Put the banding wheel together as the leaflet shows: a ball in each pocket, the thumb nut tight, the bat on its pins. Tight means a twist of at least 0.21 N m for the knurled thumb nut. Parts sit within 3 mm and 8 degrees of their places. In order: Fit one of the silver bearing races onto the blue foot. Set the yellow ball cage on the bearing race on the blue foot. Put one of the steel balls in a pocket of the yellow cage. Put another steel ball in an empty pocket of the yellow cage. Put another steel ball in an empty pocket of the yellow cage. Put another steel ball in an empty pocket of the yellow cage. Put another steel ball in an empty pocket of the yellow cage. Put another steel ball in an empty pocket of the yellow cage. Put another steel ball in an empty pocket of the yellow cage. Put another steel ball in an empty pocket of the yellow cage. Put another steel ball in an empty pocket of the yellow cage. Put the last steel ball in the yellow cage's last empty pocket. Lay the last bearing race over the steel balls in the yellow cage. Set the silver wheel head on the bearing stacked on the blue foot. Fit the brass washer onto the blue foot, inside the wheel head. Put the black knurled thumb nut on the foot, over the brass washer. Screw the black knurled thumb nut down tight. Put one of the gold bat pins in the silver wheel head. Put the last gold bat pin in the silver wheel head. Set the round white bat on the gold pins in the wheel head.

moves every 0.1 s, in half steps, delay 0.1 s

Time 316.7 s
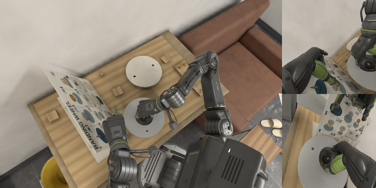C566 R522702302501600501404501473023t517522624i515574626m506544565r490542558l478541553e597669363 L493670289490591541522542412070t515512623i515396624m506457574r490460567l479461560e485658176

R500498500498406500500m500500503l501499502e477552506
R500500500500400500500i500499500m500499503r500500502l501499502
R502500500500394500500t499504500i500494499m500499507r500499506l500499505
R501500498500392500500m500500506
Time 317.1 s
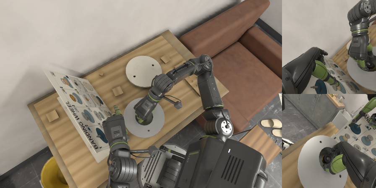C566 R522701302501600500457501410020t516522624i515572626m506543570r490540562l479539557e588678363 L493670289490591541522542412070t515512623i515396624m506457574r490460567l479461560e485658176

R500500498500400500500t499504500i500495500
R500498498500438500500t500503500i500501500
R501498498500478500500t500503500i500501500
Rt500503499i501494499
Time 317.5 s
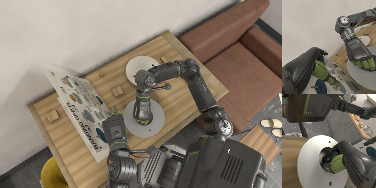C566 R522702302500600500504500400017t515526624i515570625m506544574r490540566l478539559e577681360 L492670288490591541522542412070t515512623i515396624m506457574r490460567l479461560e485658176

Rt501513496i502483496m500500497r500501498l501501498
R501498498t502523493i503475492r500500497
Rt503525492i504474491m500500497r500500497l501501497
Rt503526491m500500497r500500497
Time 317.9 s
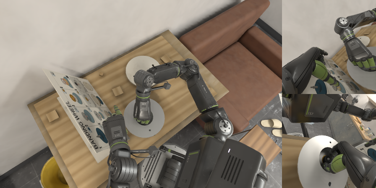C566 R522702302500600500504500400013t515527624i515567625m506544572r490540564l479540558e577681360 L493670288490591541522542412070t515512623i515396624m506457574r490460567l479461560e485658176

Rm500500497r500500497l500500498
Rm500500497r500500497l500500498
Rm500500497r500500497l500500498
hold
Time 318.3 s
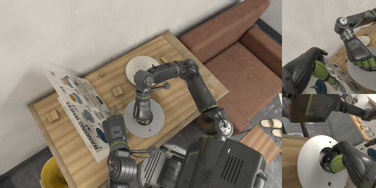C566 R522702302500600500504500400013t515528624i518567625m506544568r490540560l479540555e577681360 L493670288490591541522542412070t515512623i515396624m506457574r490460567l479461560e485658176

R502498500500506500500m500500497r500501497l500501498
R502498500500530500500
R502498500500558502500t504525491m500500497l500501498e550490516
R502496500500570502500
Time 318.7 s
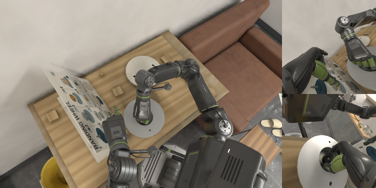C566 R522702302501600500488500401013t514528624i518567625m506544565r490541558l478541552e583680362 L492670288490591541522542412070t515512623i515396624m506457574r490460567l479461560e485658176

R502496500500572500500t506525491m500501498r500501499l500501499
R502496500500574500500
R502496500500574502500e545476505
R502496500499574502500i501474490r499501499
